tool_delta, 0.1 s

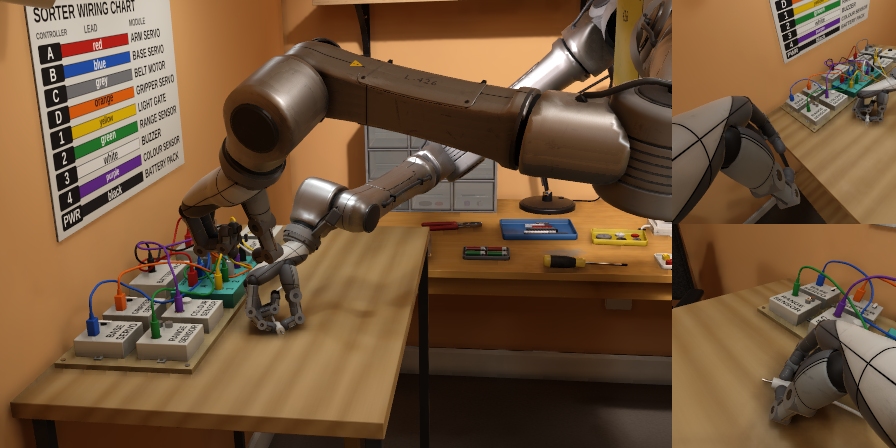R -114 542 1239, 13 89 -43, -96 0 -28, 0, tips 18 39 121, 20 61 122, 7 47 75, -11 43 68. L -114 301 897, 17 94 30, 87 0 -50, 10, tips 17 -32 122, 18 -70 124, 7 -46 80, -11 -43 72. Base. Camera 545, -1 28 96, 100 4 0

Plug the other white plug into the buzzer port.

R504500493t501513496i501489495m500500497r500500497 L500500500500500500499t500500500i500501500m500500500r500500500 B500500500
